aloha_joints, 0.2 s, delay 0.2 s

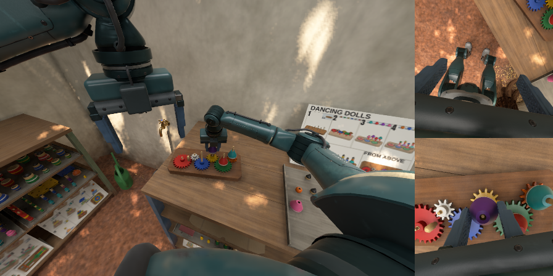R joints 61 41 -62 91 56 -92 64, 546 -244 101, 22 -9 -97, -37 -93 0, 42. L joints 110 12 -75 96 -67 106 -89, 352 -14 376, 0 0 -100, 0 -100 0, 110. Torso joints 468. Base. Camera 109 -33 548, 72 -30 -62, -39 -92 0
[1.923, 0.202, -1.304, 1.681, -1.175, 1.850, -1.559, 1.00, 1.065, 0.707, -1.090, 1.581, 0.975, -1.599, 1.117, 0.38, 0.468, 0.000, 0.000, 0.000]

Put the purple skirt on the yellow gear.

[1.923, 0.202, -1.304, 1.681, -1.175, 1.850, -1.559, 1.00, 1.032, 0.699, -1.101, 1.557, 0.951, -1.558, 1.113, 0.32, 0.468, 0.000, 0.000, 0.000]
